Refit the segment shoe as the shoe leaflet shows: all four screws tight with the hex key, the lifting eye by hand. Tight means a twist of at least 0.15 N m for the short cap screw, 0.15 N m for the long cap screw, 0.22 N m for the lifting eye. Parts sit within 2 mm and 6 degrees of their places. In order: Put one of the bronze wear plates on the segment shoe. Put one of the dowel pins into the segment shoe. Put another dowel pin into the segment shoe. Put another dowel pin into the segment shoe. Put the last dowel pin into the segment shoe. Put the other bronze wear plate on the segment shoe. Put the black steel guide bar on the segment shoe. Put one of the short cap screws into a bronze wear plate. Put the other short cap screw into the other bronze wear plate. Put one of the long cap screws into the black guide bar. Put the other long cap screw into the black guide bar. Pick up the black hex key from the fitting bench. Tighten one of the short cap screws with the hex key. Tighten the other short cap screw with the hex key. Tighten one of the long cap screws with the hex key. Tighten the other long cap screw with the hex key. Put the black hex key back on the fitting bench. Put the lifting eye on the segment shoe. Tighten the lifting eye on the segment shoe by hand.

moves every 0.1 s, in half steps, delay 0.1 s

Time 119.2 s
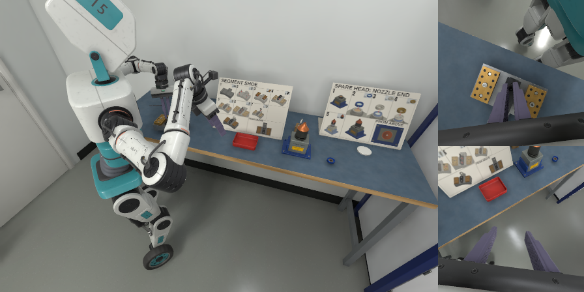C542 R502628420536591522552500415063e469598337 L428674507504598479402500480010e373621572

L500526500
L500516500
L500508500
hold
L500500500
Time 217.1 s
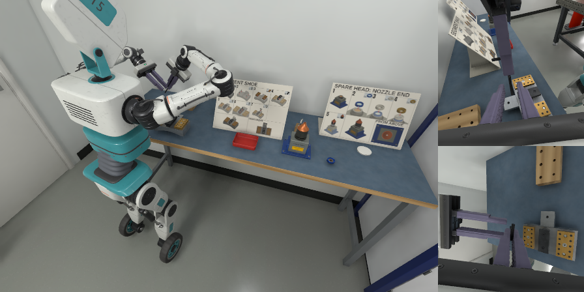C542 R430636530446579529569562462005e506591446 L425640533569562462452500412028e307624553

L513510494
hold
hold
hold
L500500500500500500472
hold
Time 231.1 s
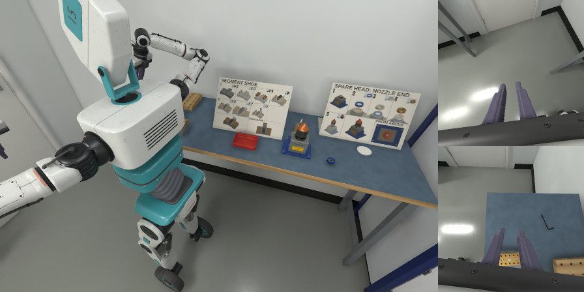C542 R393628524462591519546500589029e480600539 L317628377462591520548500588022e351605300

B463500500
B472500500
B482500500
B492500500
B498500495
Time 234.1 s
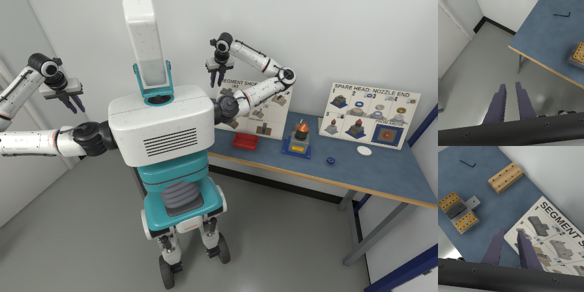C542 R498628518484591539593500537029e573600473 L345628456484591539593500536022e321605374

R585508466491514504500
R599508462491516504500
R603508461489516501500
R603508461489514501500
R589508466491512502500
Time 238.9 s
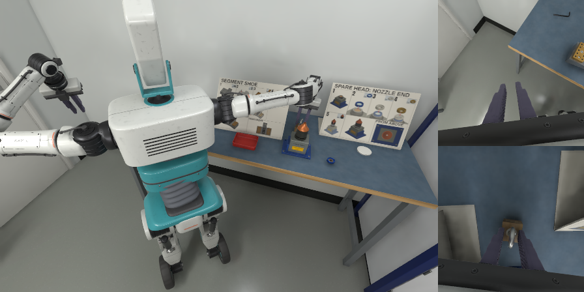C542 R624685507500600500588500453031e585603444 L345628456484591539593501536022e321605374

hold
hold
hold
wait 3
Re501508496
hold
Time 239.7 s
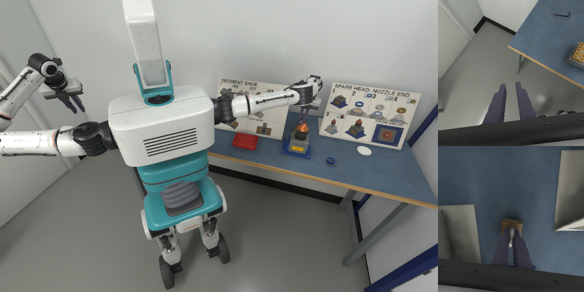C542 R624685507500600500588500453009e585603444 L345628456484591539593501536022e321605374

Re502516494
R500486500
R500464500
R500438500504494501500
R499416502508488502500
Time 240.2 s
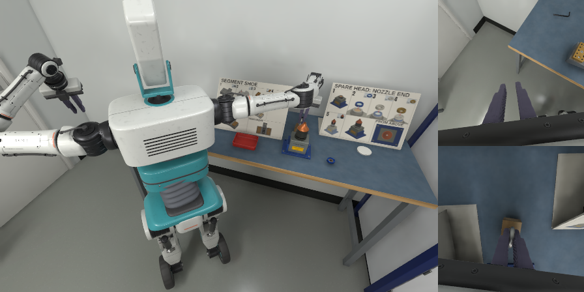C542 R624682507500600500588500453009e586605443 L345628456484591539593501536022e321605374

R499400504512484501500
R499394504512480501500
R498392501512480501500
R496394501512482501500
R483398495513482500500
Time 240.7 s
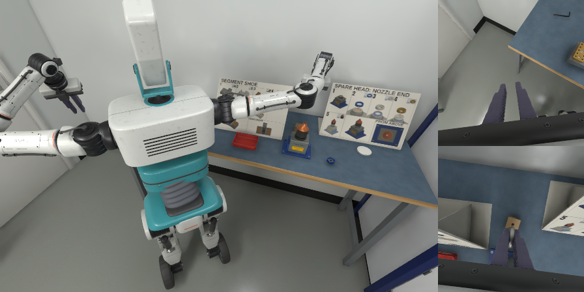C542 R624652508498599511595506470009e586601438 L345628456484591539593501536022e321605374

R467402486513482500500
R447418476513482500500e496476443
R425440465513480500500e495480424
R410464459510480501500e493494419
R405486455510482501500e491514418
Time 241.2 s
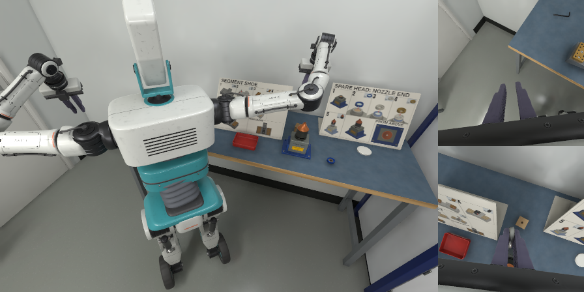C542 R610630501497597523599506488009e585595425 L345628456484591539593501536022e321605374

R399498460510482501500
R396500465508482500500
R392500477508482500500
R390500491508480500500
R390500505507480498500
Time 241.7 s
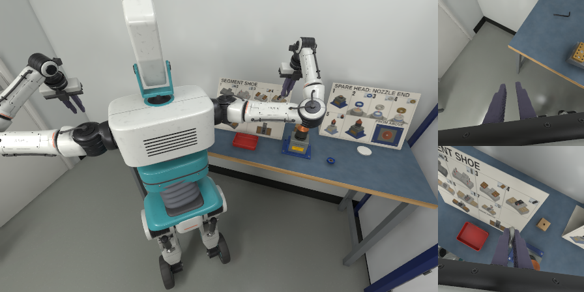C542 R582629492495595531600503505009e582600406 L345628456484591539593501536022e321605374

R389500516507482498500
R390500526507482498500
R392500533505482497500
R393500538505482497500
R395500538505480497500
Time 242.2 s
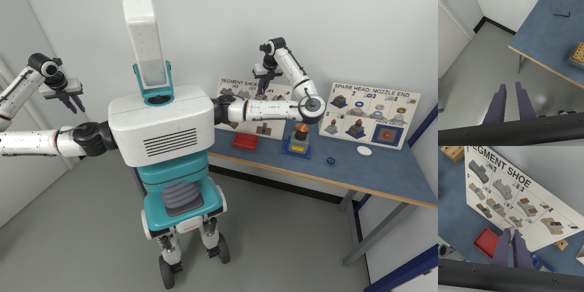C542 R553629498494593535598498522009e583600411 L345628456484591539593501536022e321605374

R395500538503480497500e513492598
R393502538503482497500e508504623
R400502535503484497500e497518639
R414500531501486496500
R421500527501486496500
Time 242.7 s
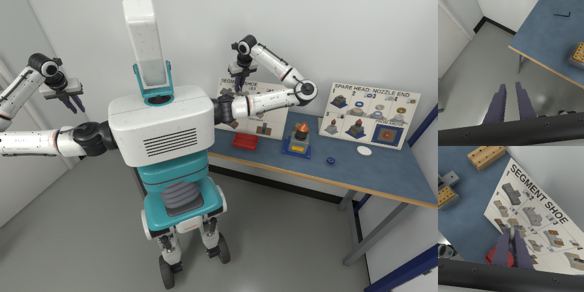C542 R525629508493593537592492537009e585599440 L345628456484591539593501536022e321605374

R426500524501488496500e444570657
R428500525499488496500e435550637 Le502498499
R426500526497486495500e437510602 Le502500501
R415498527498484493500e433484587 Le502500501
R404498530500484494500e426476581
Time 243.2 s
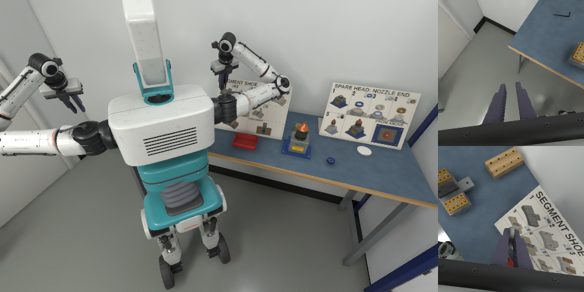C542 R505629515493594535587488549009e571610478 L345628456484591539593501536022e321605374

R396498534498482493500e422468573
R394500534497482495500e425456557
R397500532497482495500e429450544
R397500530495480494500e425448536
R397500532493480496500e421444529
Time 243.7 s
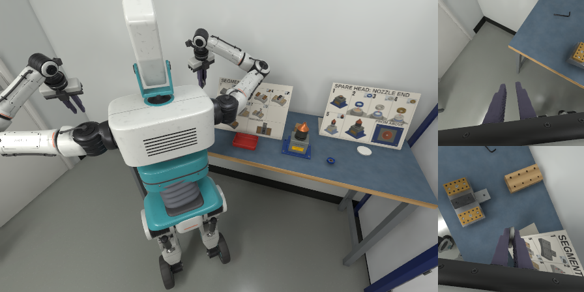C542 R477629524495595530576484563009e549600497 L345628456484591539593501536022e321605374

R397502532493482496500e419444522
R397506532495482496500e413462520
R399512533493482496500e408486521
R406532531490480497500e411504520
R416556525490480497500
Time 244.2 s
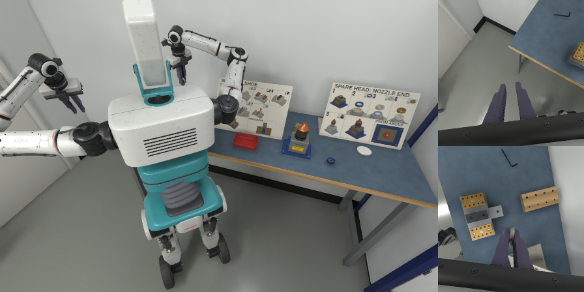C542 R449631532497598522563485576009e524588504 L345628456484591539593501536022e321605374

R439580517490480497500
R462598510490480497500
R482606503490482499500
R494608498488482499500
R501608496488482497500e496548507
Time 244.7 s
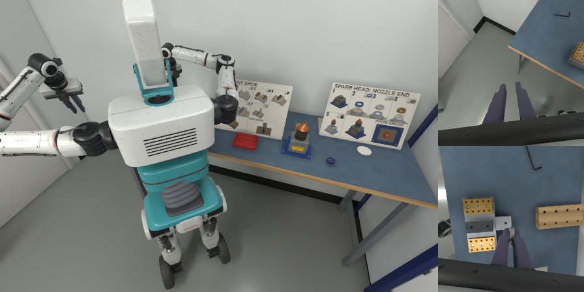C542 R437656536498599512548491587009e510598508 L345628456484591539593501536022e321605374

R501602496488482497500e494552505
R501584496488480497500e491552504
R501562496488482499500
R499532498492490500500
hold
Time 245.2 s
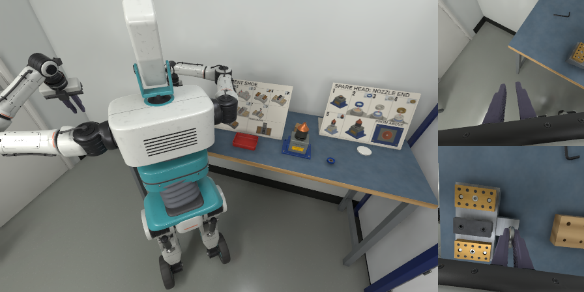C542 R437678535500600500533500595009e508611509 L345628456484591539593501536022e321605374

R500498500
hold
hold
R500500500
R500506500
R501516498
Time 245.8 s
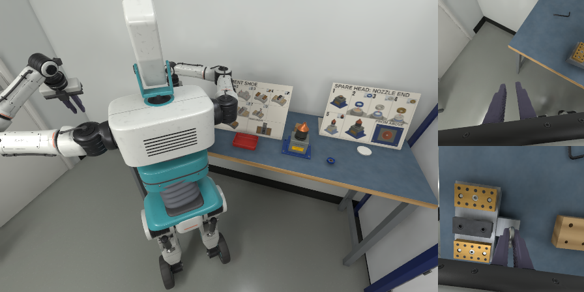C542 R437679535500600500532500595009e508612509 L345628456484591539593501536022e321605374

R501520498
R501516498500498500500
R501510498
R500504500
hold
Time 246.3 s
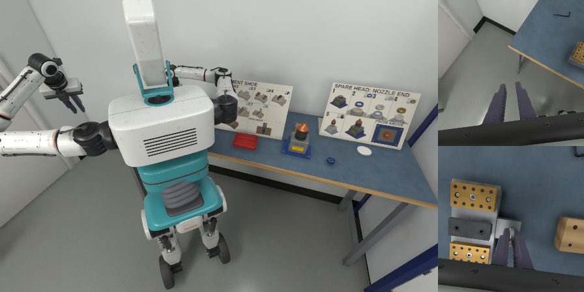C542 R437683534500600500531500595009e508614509 L345628456484591539593501536022e321605374

hold
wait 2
R500504500
R500508500500508500500
R500506500500546500500
R500502500500586500500
